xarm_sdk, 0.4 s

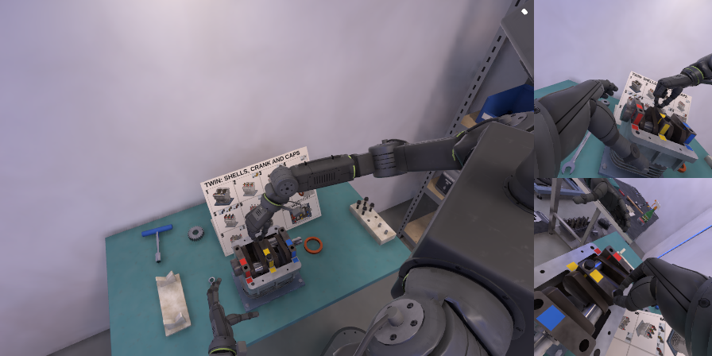R 495 35 223, 0 0 -100, 29 96 0, 3, tips 11 29 105, 13 51 105, 6 38 58, -8 34 52, -18 33 48. L 417 206 226, 13 -92 -36, -98 -7 -20, 81, tips 12 25 95, 18 -104 95, 3 -104 96, -10 -104 93, -24 -101 75. Base. Camera 138 363 976, 48 -50 -72, -75 -66 -4
right.set_servo_cartesian([494.6, 35.0, 222.7, -179.8, 0.1, 163.0])
right.set_gripper_position(27)
right.move_thumb(11.3, 29.3, 104.9)
right.move_index(13.3, 50.8, 105.0)
right.move_middle(5.8, 38.0, 58.3)
right.move_ring(-8.0, 34.3, 51.6)
right.move_little(-18.1, 33.3, 47.7)
left.set_servo_cartesian([416.6, 205.7, 226.4, -151.3, -66.1, -112.7])
left.set_gripper_position(850)
left.move_thumb(12.4, 25.1, 95.0)
left.move_index(17.6, -103.5, 95.2)
left.move_middle(3.4, -103.9, 96.2)
left.move_ring(-10.4, -104.5, 92.8)
left.move_little(-24.4, -100.7, 75.2)
base.move(0.0, 0.0, 0.0)

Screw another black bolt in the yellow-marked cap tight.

right.set_servo_cartesian([494.7, 34.8, 222.7, -179.9, 0.2, 163.0])
right.set_gripper_position(94)
right.move_thumb(13.6, 25.2, 104.5)
right.move_index(13.0, 54.9, 105.1)
right.move_ring(-8.0, 34.2, 50.9)
right.move_little(-17.9, 33.3, 47.8)
left.set_servo_cartesian([416.5, 205.8, 226.4, -151.3, -66.0, -112.7])
left.move_thumb(12.9, 25.8, 94.0)
left.move_index(17.5, -103.8, 94.8)
left.move_middle(3.5, -104.7, 96.4)
left.move_little(-24.3, -100.3, 75.8)
